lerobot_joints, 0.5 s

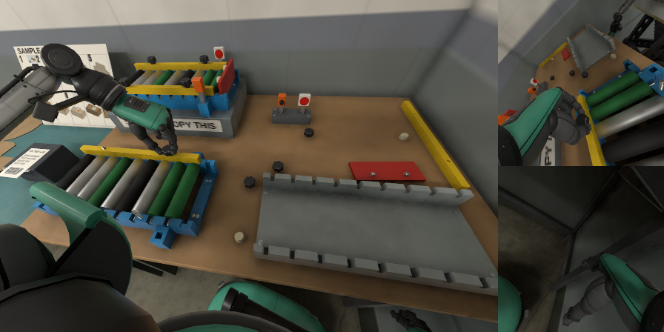R joints -49 12 11 125 19 -30 -3, 224 -289 603, 0 0 -100, 100 0 0, 96, tips 15 -12 123, 21 106 124, 4 106 125, -13 107 122, -28 104 102. L joints 141 111 -119 119 114 -85 -57, 343 368 943, 0 0 -100, -33 94 0, 10, tips 18 -30 124, 17 -64 125, 6 -45 63, -10 -43 56, -22 -41 51. Torso joints 206. Base. Head 24 42. Camera 147 33 1249, 56 30 -77, 40 -91 -7
{"right_j1.pos": -49.5, "right_j2.pos": 11.9, "right_j3.pos": 10.6, "right_j4.pos": 125.2, "right_j5.pos": 18.7, "right_j6.pos": -30.3, "right_j7.pos": -3.3, "right_grip.pos": 100, "right_thumb_x.pos": 15.0, "right_thumb_y.pos": -12.0, "right_thumb_z.pos": 123.1, "right_index_x.pos": 21.1, "right_index_y.pos": 105.7, "right_index_z.pos": 124.2, "right_middle_x.pos": 4.0, "right_middle_y.pos": 106.2, "right_middle_z.pos": 125.3, "right_ring_x.pos": -12.5, "right_ring_y.pos": 106.7, "right_ring_z.pos": 121.6, "right_little_x.pos": -28.1, "right_little_y.pos": 104.4, "right_little_z.pos": 102.2, "left_j1.pos": 140.8, "left_j2.pos": 111.4, "left_j3.pos": -119.3, "left_j4.pos": 119.3, "left_j5.pos": 114.0, "left_j6.pos": -85.1, "left_j7.pos": -56.9, "left_grip.pos": 10, "left_thumb_x.pos": 18.0, "left_thumb_y.pos": -29.6, "left_thumb_z.pos": 123.8, "left_index_x.pos": 16.8, "left_index_y.pos": -63.7, "left_index_z.pos": 125.3, "left_middle_x.pos": 6.4, "left_middle_y.pos": -45.3, "left_middle_z.pos": 62.7, "left_ring_x.pos": -9.7, "left_ring_y.pos": -42.9, "left_ring_z.pos": 55.9, "left_little_x.pos": -21.8, "left_little_y.pos": -41.5, "left_little_z.pos": 51.4, "t1.pos": 206.2, "forward.pos": 0.0, "left.pos": 0.0, "turn_left.pos": 0.0, "pan.pos": 24.0, "tilt.pos": 41.9}

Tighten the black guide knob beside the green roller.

{"right_j1.pos": -49.2, "right_j2.pos": 11.8, "right_j3.pos": 10.6, "right_j4.pos": 125.2, "right_j5.pos": 18.5, "right_j6.pos": -30.7, "right_j7.pos": -3.3, "right_grip.pos": 100, "right_thumb_x.pos": 14.9, "right_thumb_y.pos": -11.9, "right_thumb_z.pos": 123.1, "right_index_x.pos": 21.1, "right_index_y.pos": 105.6, "right_index_z.pos": 124.3, "right_middle_x.pos": 3.9, "right_middle_y.pos": 106.2, "right_middle_z.pos": 125.3, "right_ring_x.pos": -12.6, "right_ring_y.pos": 106.7, "right_ring_z.pos": 121.6, "right_little_x.pos": -28.2, "right_little_y.pos": 104.3, "right_little_z.pos": 102.2, "left_j1.pos": 140.4, "left_j2.pos": 105.1, "left_j3.pos": -121.6, "left_j4.pos": 114.0, "left_j5.pos": 119.2, "left_j6.pos": -88.4, "left_j7.pos": -69.3, "left_grip.pos": 0, "left_thumb_x.pos": 18.0, "left_thumb_y.pos": -57.4, "left_thumb_z.pos": 112.5, "left_index_x.pos": 20.7, "left_index_y.pos": -32.7, "left_index_z.pos": 111.9, "left_middle_x.pos": 6.4, "left_middle_y.pos": -45.4, "left_middle_z.pos": 62.7, "left_ring_x.pos": -9.8, "left_ring_y.pos": -43.2, "left_ring_z.pos": 55.7, "left_little_x.pos": -21.5, "left_little_y.pos": -41.5, "left_little_z.pos": 51.4, "t1.pos": 206.2, "forward.pos": 0.0, "left.pos": 0.0, "turn_left.pos": 0.0, "pan.pos": 23.9, "tilt.pos": 41.9}
